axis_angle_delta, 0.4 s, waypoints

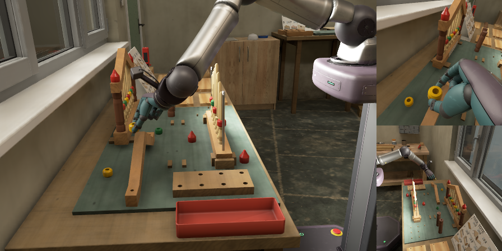R 715 90 181, 54 -6 -84, 13 -98 15, 13, tips 17 26 124, 15 63 125, 7 45 63, -10 43 56, -22 42 51. Base. Camera 583 987 510, -2 -94 -35, -100 3 -3

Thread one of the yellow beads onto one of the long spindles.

position: -8.2 -5.7 5.0; rotation: 0.00 0.03 -1.00 11.9; gripper: 0.0; thumb: 0.1 1.3 -0.3; index: 0.2 -1.2 -0.3; middle: 0.0 0.0 0.0; ring: 0.0 0.0 0.0; little: 0.0 0.0 0.1
base: 0.0 0.0 0.0
